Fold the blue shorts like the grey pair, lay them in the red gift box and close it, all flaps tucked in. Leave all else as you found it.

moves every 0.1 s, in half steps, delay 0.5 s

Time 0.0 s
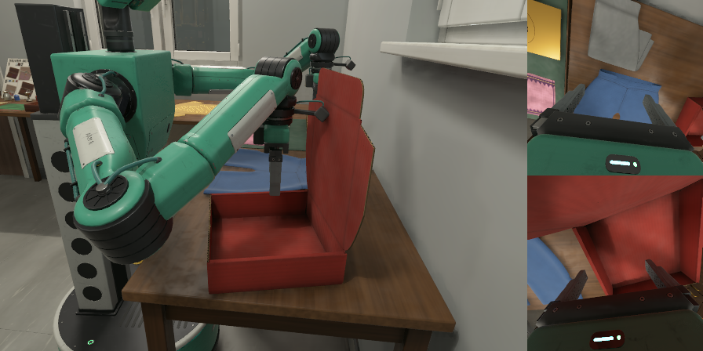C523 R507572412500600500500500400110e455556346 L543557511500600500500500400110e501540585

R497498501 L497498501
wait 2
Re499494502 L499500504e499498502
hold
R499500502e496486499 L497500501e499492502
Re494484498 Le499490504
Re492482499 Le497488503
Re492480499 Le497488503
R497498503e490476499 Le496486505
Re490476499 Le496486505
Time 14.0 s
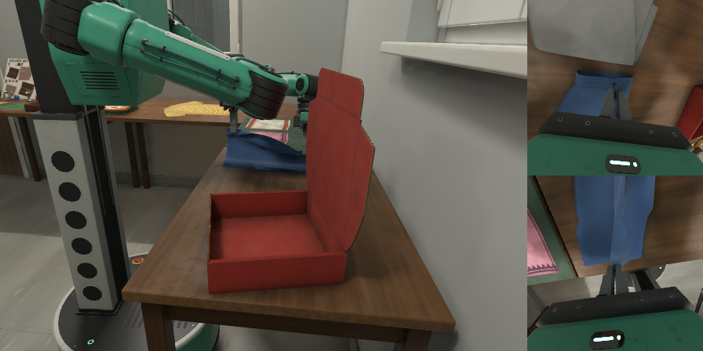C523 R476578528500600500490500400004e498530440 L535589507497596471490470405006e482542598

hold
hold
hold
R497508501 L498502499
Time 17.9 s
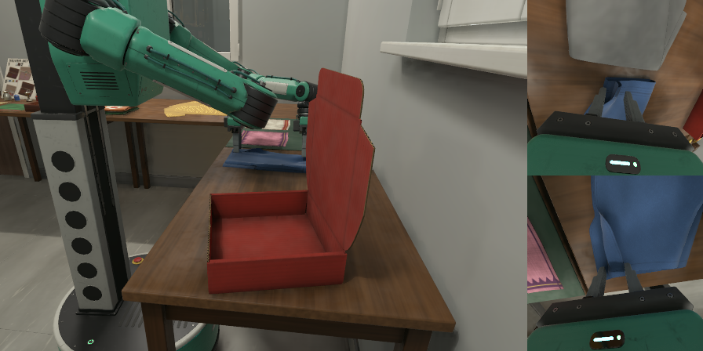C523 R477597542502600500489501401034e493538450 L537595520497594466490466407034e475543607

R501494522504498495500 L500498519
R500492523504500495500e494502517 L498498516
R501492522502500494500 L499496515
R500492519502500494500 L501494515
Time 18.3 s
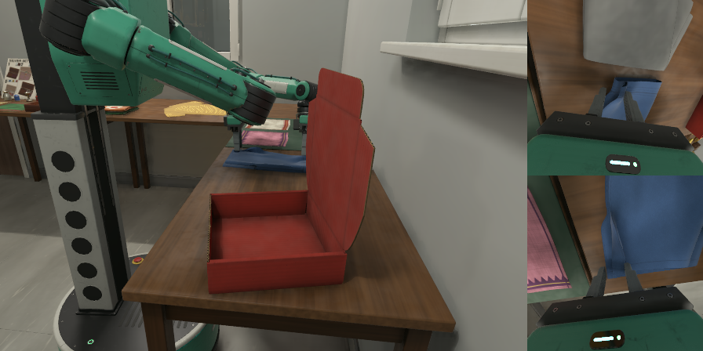C523 R478597547506600501489501401034e492536456 L537595525497594466490466407034e474543610

R500490519504500495500 L501490515
R500488517504500495500 L500486513
R502484513 L498482512
R500482513501500496500 L500478513
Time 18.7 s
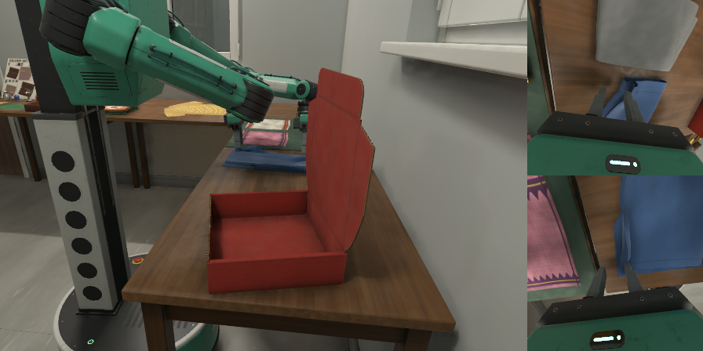C523 R478596553510599503490504401034e491536460 L538595529497594466490466407034e472542612

R500478513501500496500 L500476513
R499476510501500496500 L499478510
R499484504 L498486506
hold
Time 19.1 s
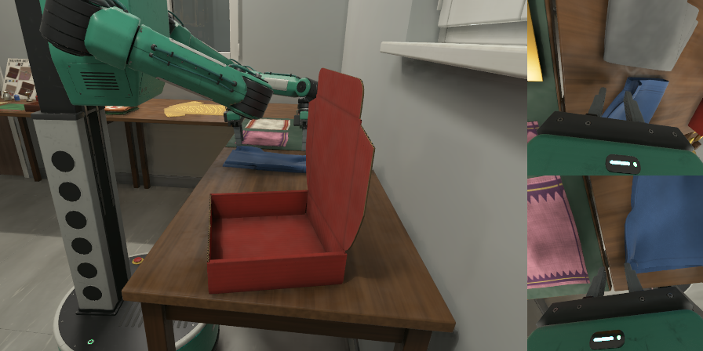C523 R479594556513599504490506401034e491534463 L538593532497594466490466407034e472541614

hold
R500490483499500502500 L499496496502504501500
R501482468499500504503 L498494493503508499500
R501476460499500504500 L497494490503510499500
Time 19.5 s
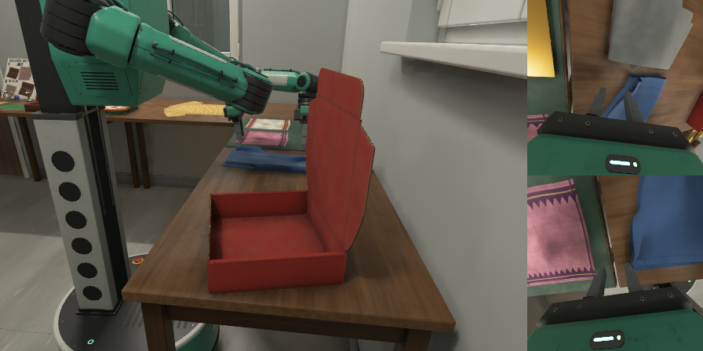C523 R479590559515599505490507401034e491532465 L538589535497594466490466407034e471539616

R499474455498498506496e513500462 L497496490503512499500
R499472449498498506500 L499494491503514499500e513490492
R500472445498500506497 L497494490503514499504
R502470441497500508500 L497492490503514497500
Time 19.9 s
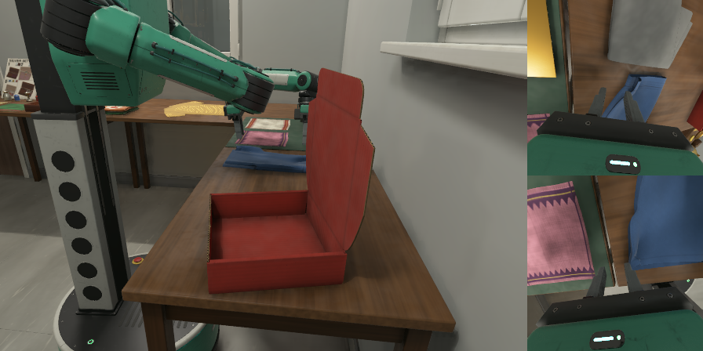C523 R479588556514599505490506401037e492531462 L538588535496594467487467407034e472538616

R502470439497500508500 L497494490505516498497
R502470435497500508500 L498494489505518498500
R501472430497500508500 L496494488503518497500
R501476426495500507500e506498434 L496494488503518497500
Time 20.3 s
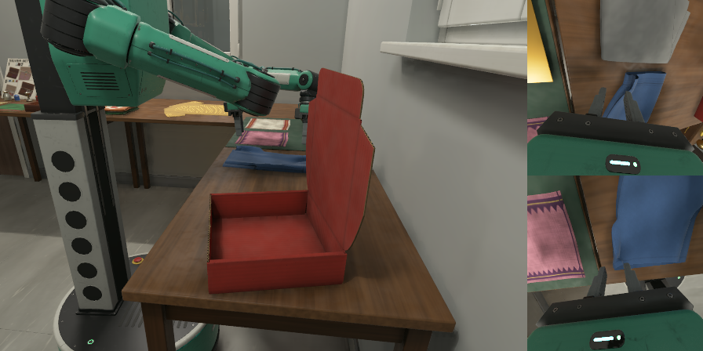C523 R479582545510599504491505401031e496530453 L538587533493595469477468408038e474537614

R500482423495500507503 L498494489505518498500
R500486422 L498496489505520498500
R502488416499502502500 L498494487505522498505
R501488413499504502496 L498494487505522498500
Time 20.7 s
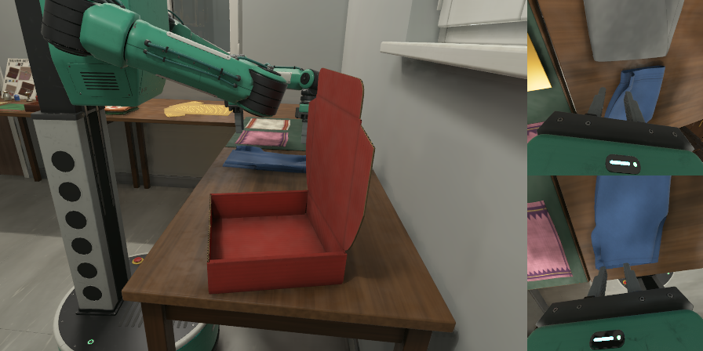C523 R480576531504600502491503400031e499528439 L538587531492596473465472411035e477536612

R500488411 L496496486505522498500
R500488411498502499500 L496496488505522498500
R499490408498502499500 L496494488505522498500
R499492406500504500500e471494403 L496494486505522498500
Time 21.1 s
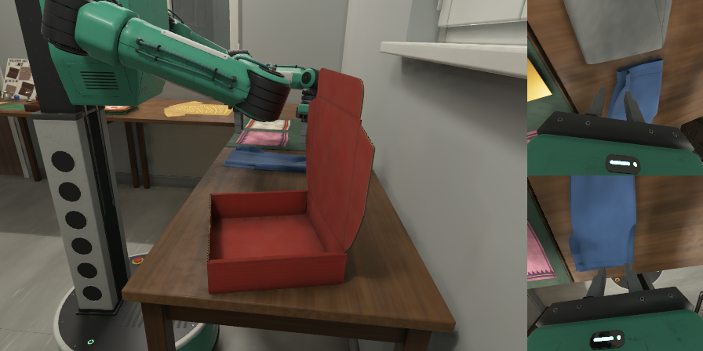C523 R481573513501600501490501400034e499527423 L538586528489597478451475416040e480535609

R502492405 L496496486505522498500
R502492403499502502500 L498498487505522498500
R502492403497504501500 L498496487506524496500
R500492404 L496496486506524496500
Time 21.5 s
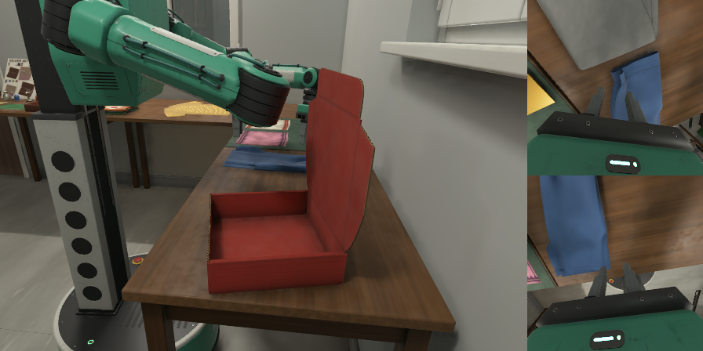C523 R481570494501600500488500401030e496525403 L537585526488598483437479425040e483533605

R500492404500502500500 L496498486503522497500
R501492403500504500500 L498498487503522497500
R501492403 L498498487501524496505
R501492407498504499500 L498500487501524496500
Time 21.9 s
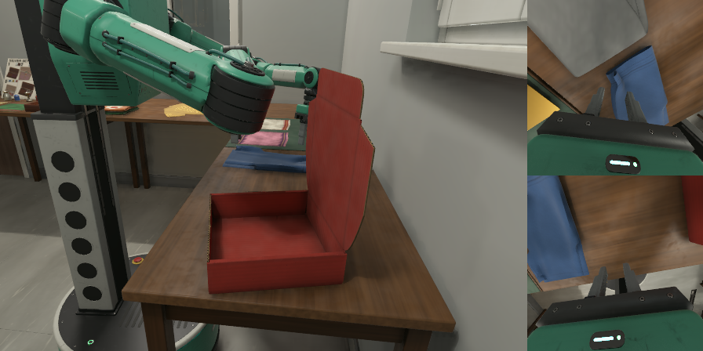C523 R482569472500600500485500401030e487522380 L537585523488599489424484437040e486532601

R504492410498504499500 L498500489502522494497
R506490411500506500500 L498500489500522494500
R505490413500506500500 L498500487499522496500
R507492415500506500500 L498500487501522496500
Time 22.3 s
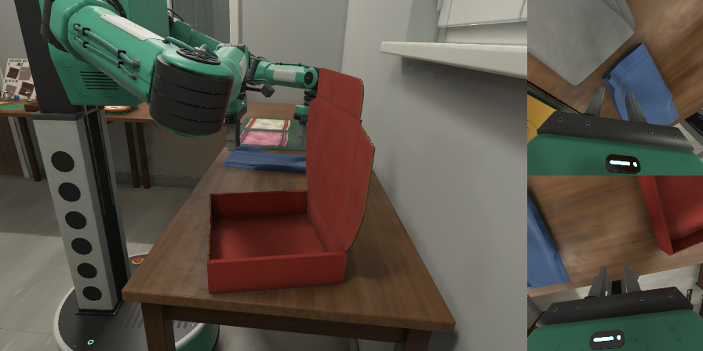C523 R482567451500600501483501401030e471516359 L537585520489599494414487451045e488531598

R509492416498508499500 L498500489501520496500
R512492419498508499500 L497502490501520496500
R512492424500506500500 L497502490499520496505
R512492426500506500500 L498500489499518496500
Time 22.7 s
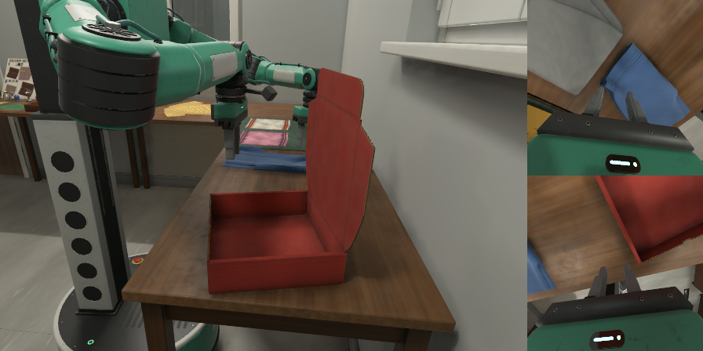C523 R483566431501600501480501402030e451510343 L537585517491600496406490467042e489531596

R510492429498506499500 L498500489501518496497
R511492432498506499500 L497502490501518496500e508492490
R512492436500506500500 L498502493499516496500
R513494441500504500500 L498502493499516496500
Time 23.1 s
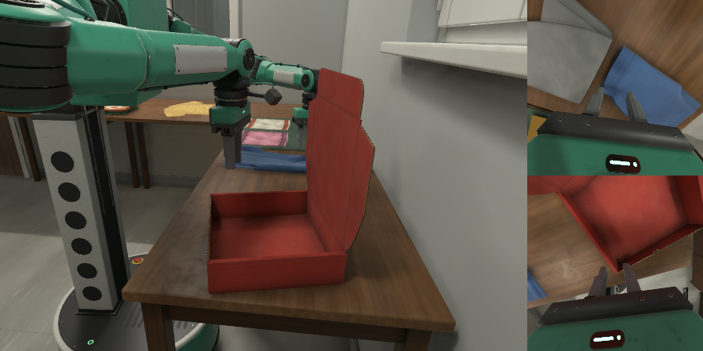C523 R486564413501600501474501403030e434504335 L537586514494600498402493482047e490530594

R509494444498504499500 L496502492501514498500
R508494448498504499500 L498500493501514498500
R508494454500504500500 L498500493501512496505
R508494458500504500500 L498502495501510498500
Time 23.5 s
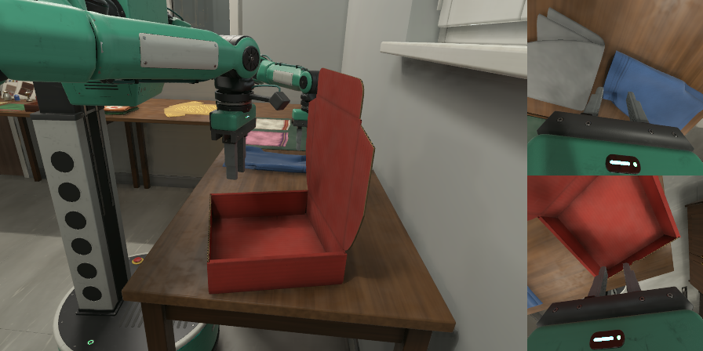C523 R489563397501600501470501405030e422499332 L537586511497600499400497495044e492529592

R506494464498504499500 L498502495499510497497
R503496480
hold
R497498503500500500500
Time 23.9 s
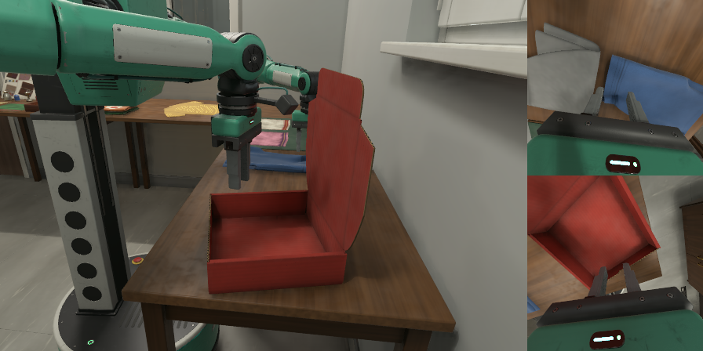C523 R491562385501600501467501406030e415496331 L537587509499600500400499506049e492529591

hold
hold
hold
hold
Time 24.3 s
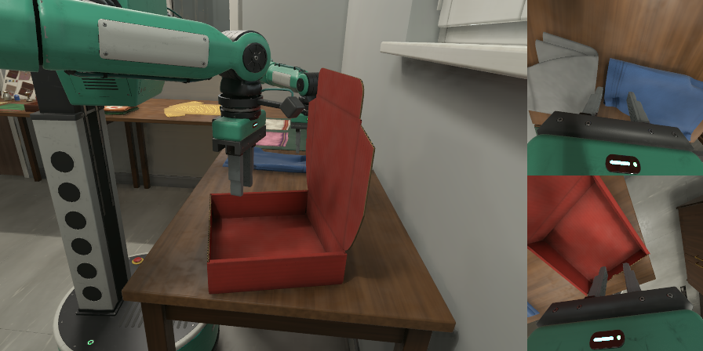C523 R492562380501600500466500406030e413496331 L537588508500600500401500510046e492529591

hold
R501496504 L498498506
hold
R499498504
R497498503
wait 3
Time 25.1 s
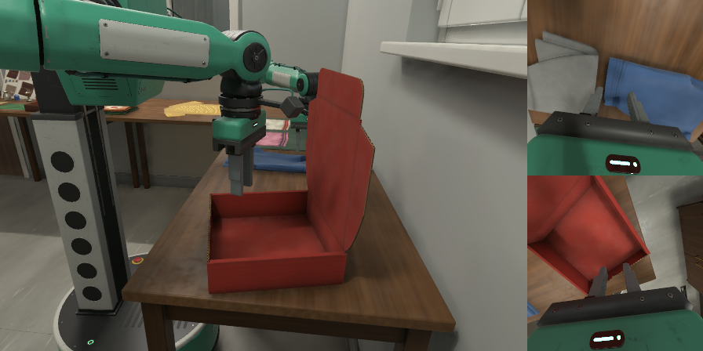C523 R492562380501600500466500406030e414496331 L537588509500600500400500510046e492529591

L499498504 B500499500
L500498506 B499498500
L501498509 B499497500
L501498509 B498496500
L502498511 B498495500
L502498513 B498494500
